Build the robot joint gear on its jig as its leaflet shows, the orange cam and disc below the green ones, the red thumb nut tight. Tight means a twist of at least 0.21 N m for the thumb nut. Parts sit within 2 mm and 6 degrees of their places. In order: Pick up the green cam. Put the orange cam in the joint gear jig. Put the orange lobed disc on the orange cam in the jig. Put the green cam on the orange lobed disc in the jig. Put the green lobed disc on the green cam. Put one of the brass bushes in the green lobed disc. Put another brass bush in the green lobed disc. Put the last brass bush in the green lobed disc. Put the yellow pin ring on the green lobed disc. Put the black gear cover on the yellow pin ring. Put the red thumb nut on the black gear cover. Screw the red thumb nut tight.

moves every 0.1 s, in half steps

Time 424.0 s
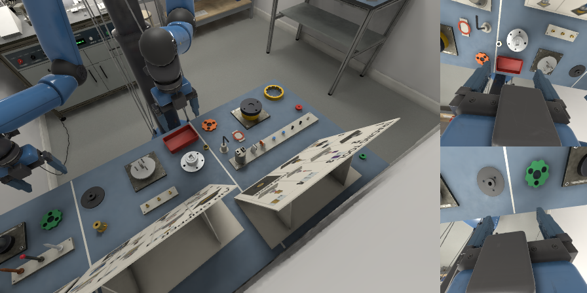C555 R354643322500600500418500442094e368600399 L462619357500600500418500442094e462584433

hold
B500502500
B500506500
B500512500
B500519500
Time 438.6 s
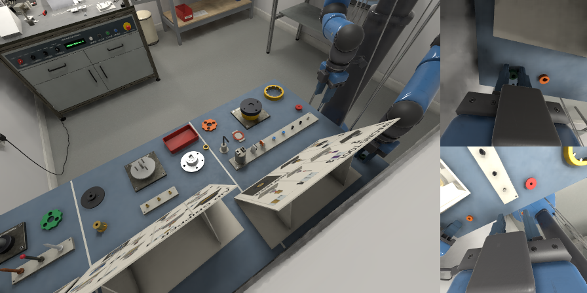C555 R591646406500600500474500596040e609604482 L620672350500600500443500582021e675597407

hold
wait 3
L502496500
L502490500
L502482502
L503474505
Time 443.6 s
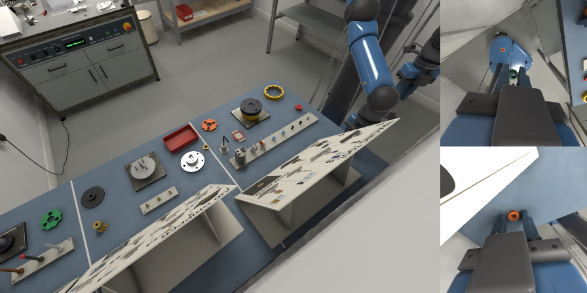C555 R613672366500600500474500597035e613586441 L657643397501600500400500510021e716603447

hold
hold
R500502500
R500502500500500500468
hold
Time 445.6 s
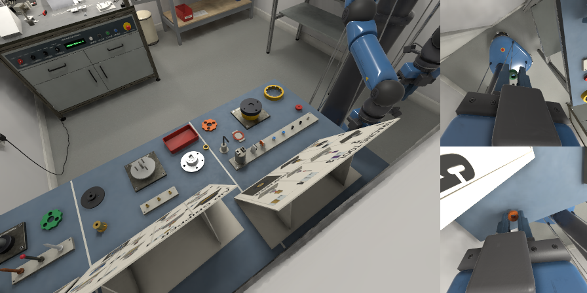C555 R614666367500600500471500596021e613588444 L657643397501600500400500510021e716603447

R501478506500488500500
R503478507500486500500
R502478509500484500500
R502478511500482500500
R499476514500480500500
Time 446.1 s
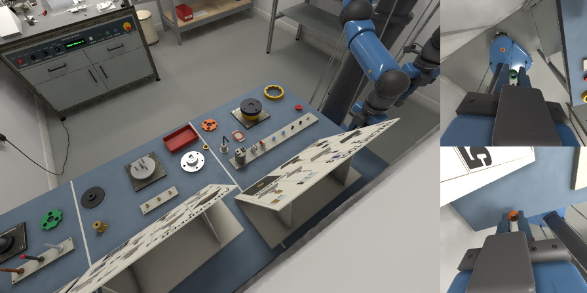C555 R614660369500600500456500590021e613591448 L657643397501600500400500510021e716603447

R498476520500480500500
R498474524500478500500
R494476529502474500500
R491478535502474500500
R491478539500474500500
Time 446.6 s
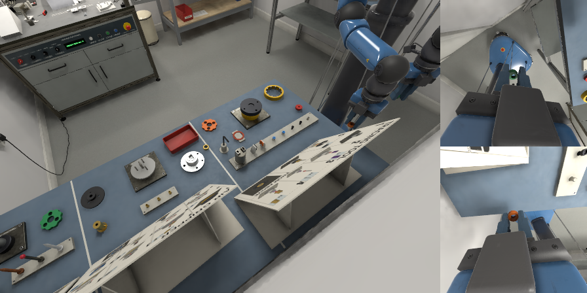C555 R613653377500600500436500577021e613595456 L657643397500600500400500510021e716603447

R489478539500472500500
R487480538502470500500
R485482538502468500500
R483488536500468500500
R482494533500468500500
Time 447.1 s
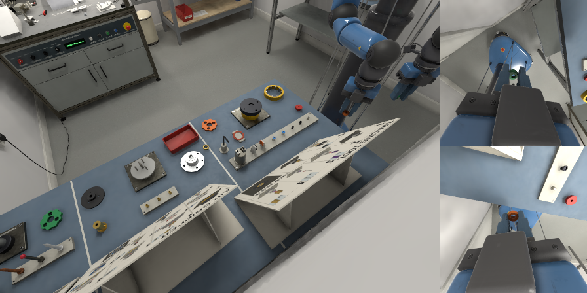C555 R609649387500600500418500557021e612600466 L657643397500600500400500510021e716603447

R480496533500468500500
R478494532500466500500
R478496532500466502500
R480496533502466502500
R480496533502466500500
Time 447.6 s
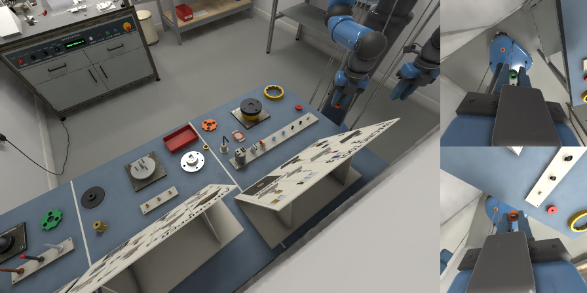C555 R603648397500600500403500524021e611602474 L657643397501600500400500510021e716603447

R480498533500466500500
R479496535500466500500
R479494535500466500500
R477496534500466500500
R477500534500466500500
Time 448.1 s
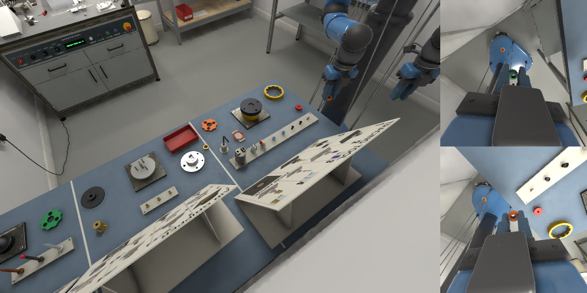C555 R596647406500600499400500491021e610604483 L657643397500600500400500510021e716603447

R478500532500466500500
R478500532502466502500
R478500532502468502500
R478500532500468500500
R478500532500470500500
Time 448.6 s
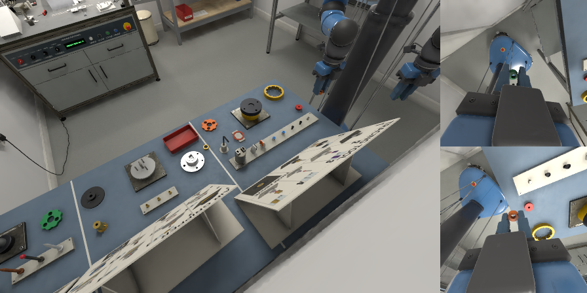C555 R590647415500600500408500460021e611605490 L657643397500600500400500510021e716603447

R478498530500472500500
R480498529500472500500
R481498527500472500500
R483498527502474500500
R483498527500476502500
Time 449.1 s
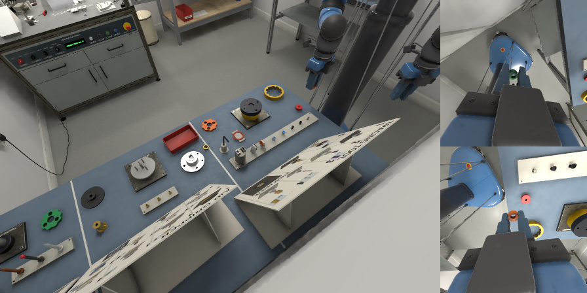C555 R585646423500600500422500438021e612605496 L657643397501600500400500510021e716603447

R483500523500478502500
R486502522500480500500
R486500520500482500500
R488498518500482500500
R489498516502484500500
